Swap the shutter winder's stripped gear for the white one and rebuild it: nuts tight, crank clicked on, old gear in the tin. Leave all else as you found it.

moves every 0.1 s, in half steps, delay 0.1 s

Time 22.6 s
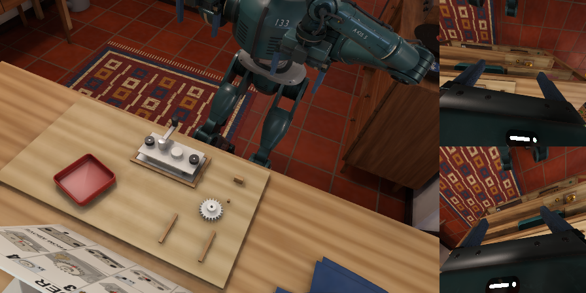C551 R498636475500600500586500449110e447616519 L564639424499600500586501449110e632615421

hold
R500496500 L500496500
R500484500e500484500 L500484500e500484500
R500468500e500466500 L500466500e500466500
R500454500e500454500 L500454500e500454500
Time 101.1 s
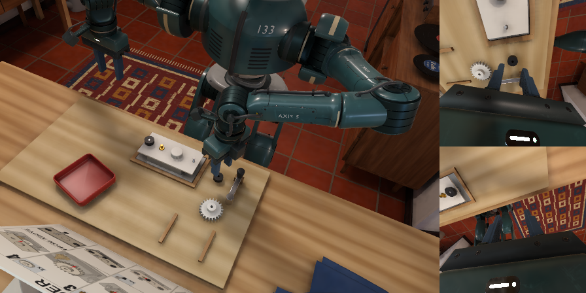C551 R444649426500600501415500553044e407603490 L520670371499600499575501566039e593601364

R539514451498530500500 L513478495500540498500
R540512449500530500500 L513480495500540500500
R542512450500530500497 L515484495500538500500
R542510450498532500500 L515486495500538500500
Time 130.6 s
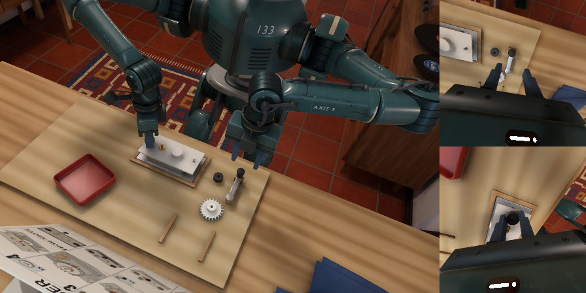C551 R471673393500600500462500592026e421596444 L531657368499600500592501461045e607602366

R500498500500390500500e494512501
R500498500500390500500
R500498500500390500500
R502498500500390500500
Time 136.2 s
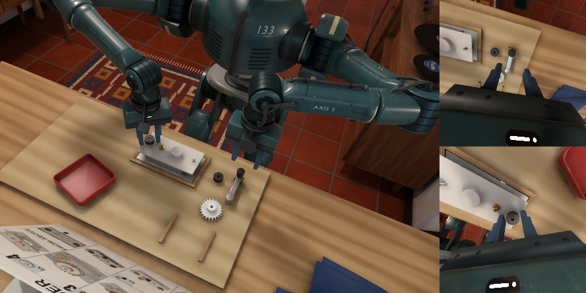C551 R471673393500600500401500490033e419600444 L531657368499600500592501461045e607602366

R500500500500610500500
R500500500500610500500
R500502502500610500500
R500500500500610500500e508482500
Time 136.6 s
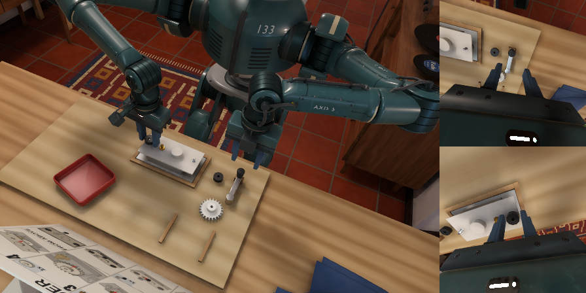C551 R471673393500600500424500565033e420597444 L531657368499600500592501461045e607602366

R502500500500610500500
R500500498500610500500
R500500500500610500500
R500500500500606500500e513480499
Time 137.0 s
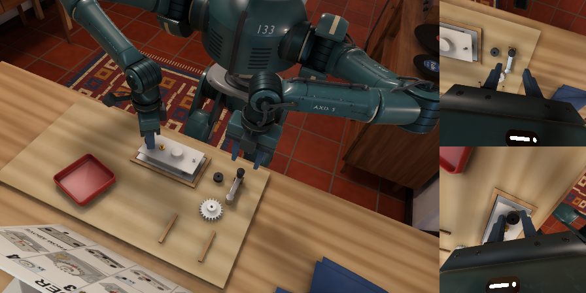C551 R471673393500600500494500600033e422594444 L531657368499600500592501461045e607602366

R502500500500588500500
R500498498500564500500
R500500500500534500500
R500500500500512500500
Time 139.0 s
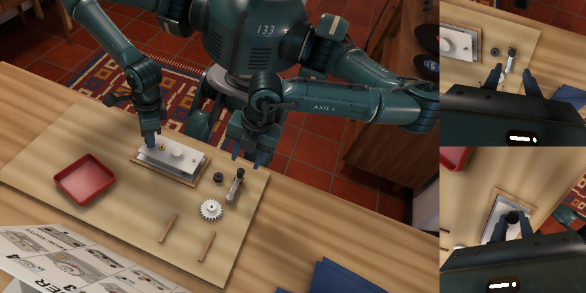C551 R471673393500600500453500588026e421595444 L531657368499600500592501461045e607602366

R500500498500390500500
R500500498500388500500
R500500498500390500500e496510499
R500498498500390500500
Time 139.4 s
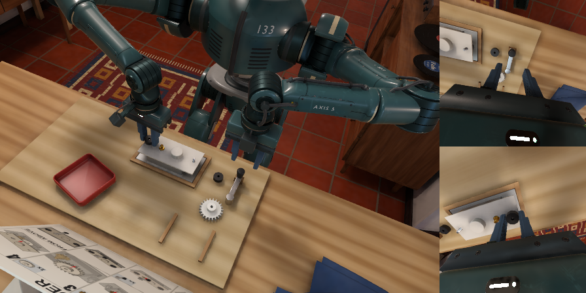C551 R471673393500600500404500527026e419599444 L531657368499600500592501461045e607602366

R500498498500390500500
R502498498500388500500
R502498498500390500500e498506500
R502498498500390500500
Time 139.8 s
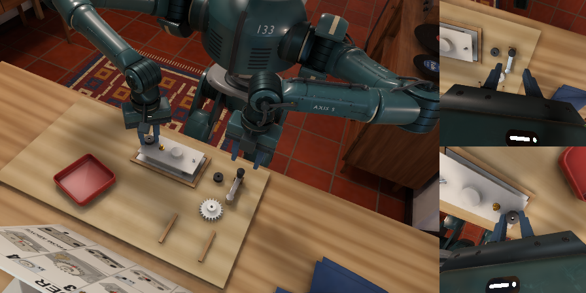C551 R471673393500600500414500450026e419602444 L531657368499600500592501461045e607602366

R502498500500390500500
R504498501500388500500
R504498501500390500500
R504498501500390498500e498508500
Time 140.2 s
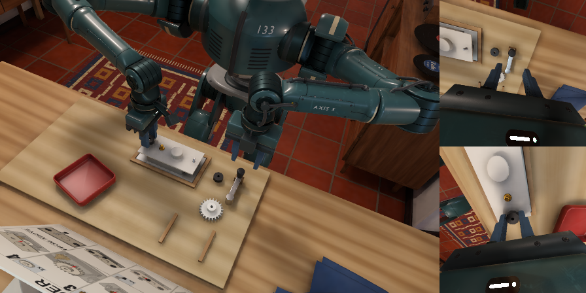C551 R471673393499600500476500403026e418604444 L531657368499600500592501461045e607602366

R504498501500388498500
R504500501500388498500
R502500502500390500500e495508503
R502500502500390500500
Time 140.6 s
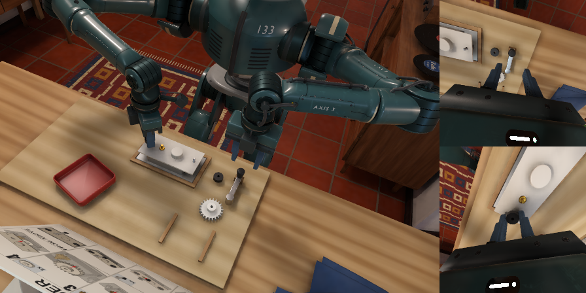C551 R471673393500600500554500416026e417606444 L531657367499600500592501461045e607602366

R502500500502388500500
R502500500502390500500
R502498500502390498500e500504498
R502498500500390500500
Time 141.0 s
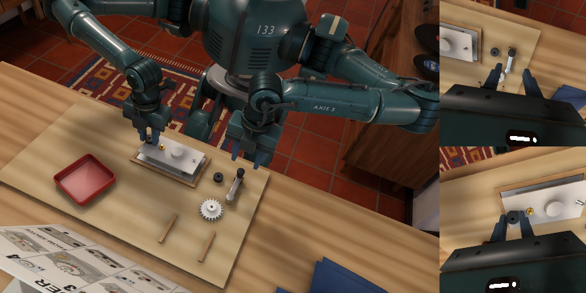C551 R471672393500600500598500482026e417608444 L531657368499600500592501461045e607602366

R502498500500394500500
R500500502500412500500
R500500502500436500500
R500500500500466500500
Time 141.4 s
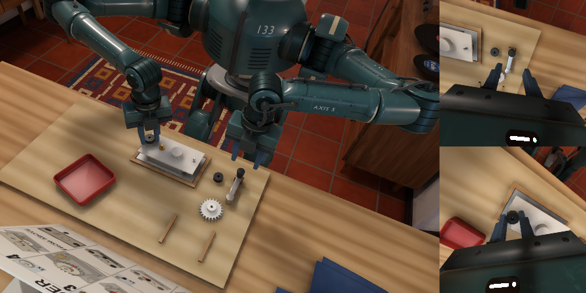C551 R471672393500600500590500544026e416610444 L531657368499600500592501461045e607602366

R500500500500488500500
hold
hold
R500496500
R500492500
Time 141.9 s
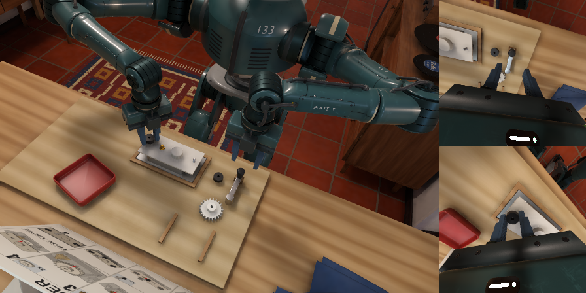C551 R471672393500600500587500549026e416610444 L531657368499600500592501461045e607602366

R500490500
R500488500
R500486502
R500486502
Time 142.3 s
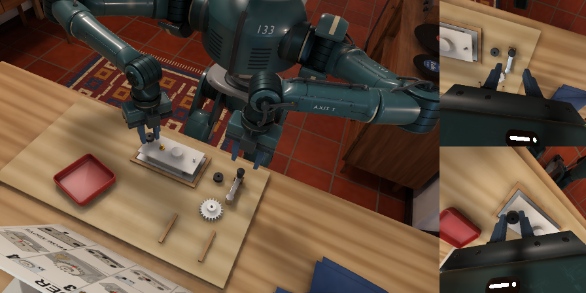C551 R471670393500600499587500549026e416609444 L531657368499600500592501461045e607602366

R500490500
R500492498e504486499
Re502490500
hold
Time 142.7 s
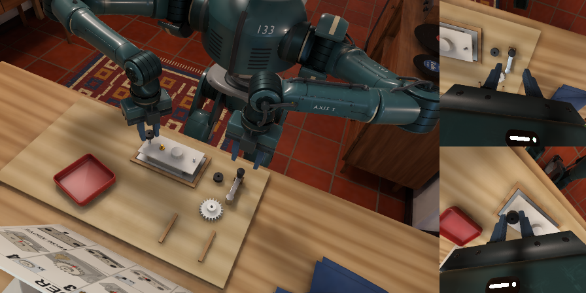C551 R471668393500600500587500549026e417607444 L531657368499600500592501461045e607602366

hold
hold
R491500504
R479500510
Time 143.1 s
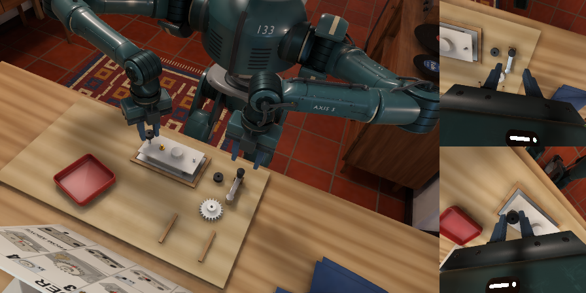C551 R471668393500600500587500549026e416607445 L531657368499600500592501461045e607602366

R466500517
R459500522
R454500525
R456500525
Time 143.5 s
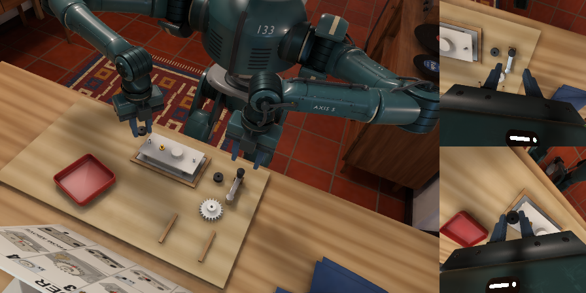C551 R464668397500600499587500549026e412609453 L531657368499600500592501461045e607602366

R456502523502500500500
R459506522
R468522518
R477536513
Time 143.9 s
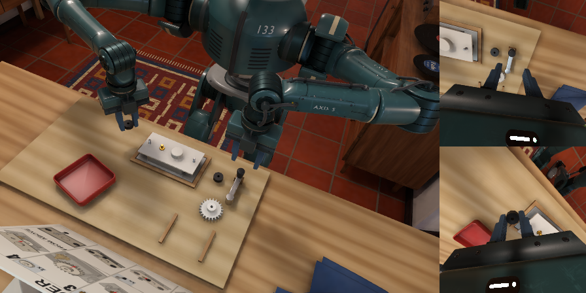C551 R455669402500600500587500549026e408611461 L531657368499600500592501461045e607602366

R488546508e493514513
R495548503e498512502
R498542500
R498532498
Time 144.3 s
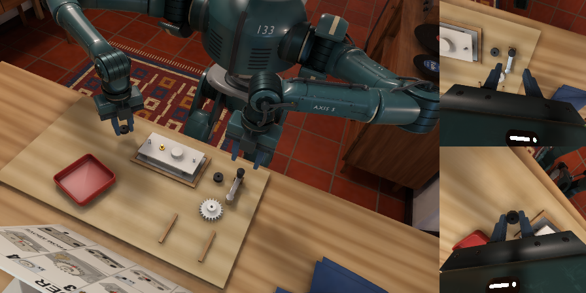C551 R452678403500600501587500549026e407614462 L531657368499600500592501461045e607602366

R500518500
hold
hold
hold
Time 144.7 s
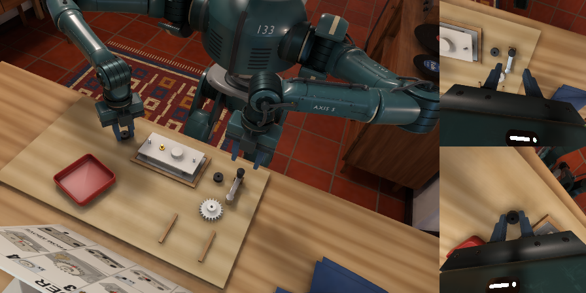C551 R452682403500600500587500549026e407616462 L531657368499600500592501461045e607602366

R500500498
hold
R500502500
R500504500
R500504500
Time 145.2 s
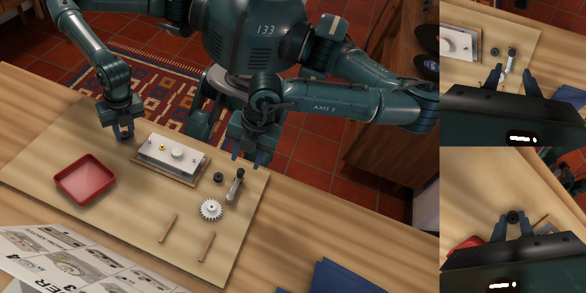C551 R452682403500600500587500549026e407616462 L531657368499600500592501461045e607602366

R500504500
hold
R500502502
hold
hold
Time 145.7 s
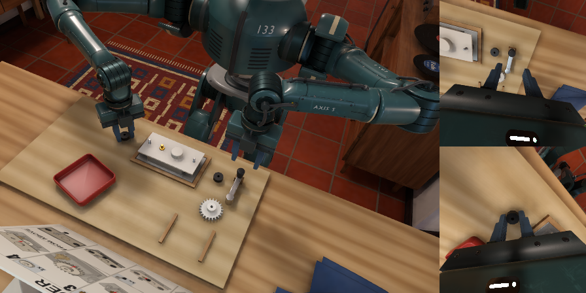C551 R452682403500600500587500549026e407616462 L531657368499600500592501461045e607602366

hold
hold
hold
R500502502
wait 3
R500502500500500500515
R500502500500500500510
hold
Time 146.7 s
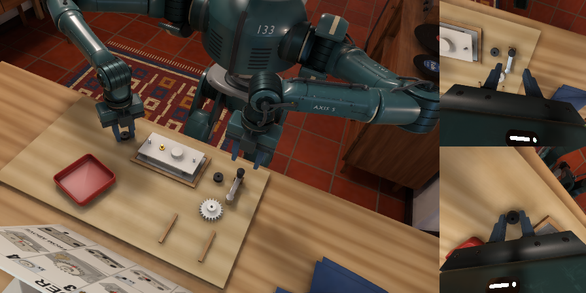C551 R452683403500600500587500549037e407616462 L531657368499600500592501461045e607602366

hold
R500500500
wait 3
R500490500 L489502504
R502480500500502500500 L475502511
R500468500500504500500 L460502516
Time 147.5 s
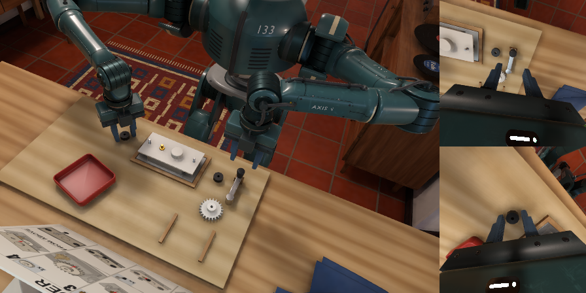C551 R452681403500600500588500548036e407615462 L529657368499600500592501461045e604602366

R500458500500504500500 L449504520
R500454500500506500500 L442506522
R499454504500508500500 L442504524e439490497
R496458511500514500500 L444504523e441490500
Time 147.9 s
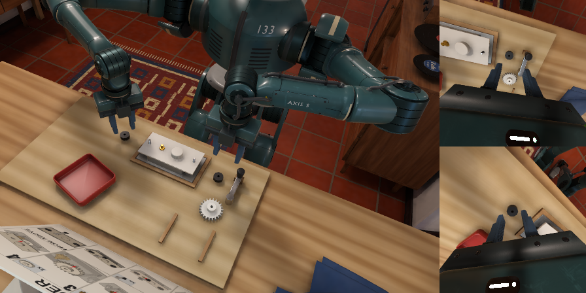C551 R452672403500600500590500544036e407612463 L517658373499600500592501461045e592601364

R492462519500518500500 L444506523e438494501
R488470526500522500500 L444506525
R487474530500524500503 L443504527
R487476532500524500500 L443502527
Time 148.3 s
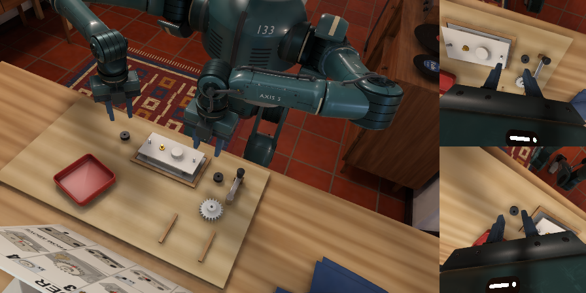C551 R450665409500600500595500530036e406610470 L505659378500600500592500461045e579600365

R485478532500524500500 L444504525
R485480532502526500500 L444508525
R487478532502526500500 L446512523
R489478532500524500500 L457526517e455508511
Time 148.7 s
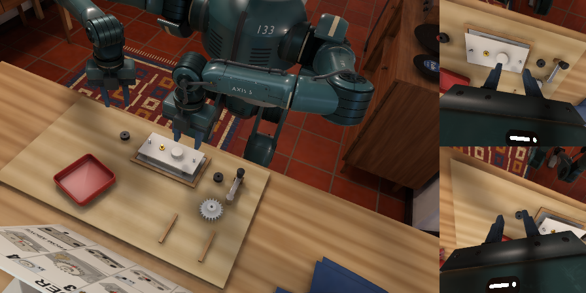C551 R447660415499600500599500511039e405610477 L493661383500600500592500461045e567601367

R489480532500524500500e498496538 L473538513e470512506
R490484527500520500500 L487538505
R492488519500514500500 L496532501
R496494509 L500518498
